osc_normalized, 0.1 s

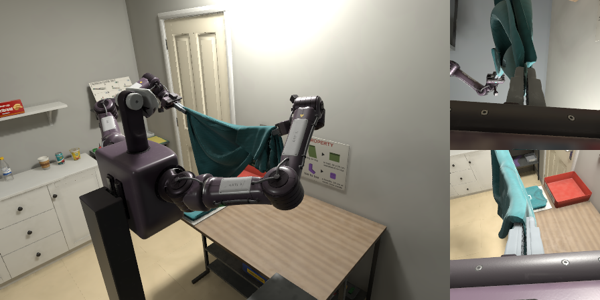R 519 -236 710, 19 86 -47, 98 -22 -1, 3. L 518 344 710, 20 -86 -47, 98 22 0, 3. Base. Camera -369 -880 1100, 63 67 -39, 71 -70 -7

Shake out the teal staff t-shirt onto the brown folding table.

[0.000, 0.000, 0.000, 0.000, 0.000, 0.000, 1.00, 0.000, 0.000, 0.000, 0.000, 0.000, 0.000, 0.90, 0.000, 0.000, 0.000]
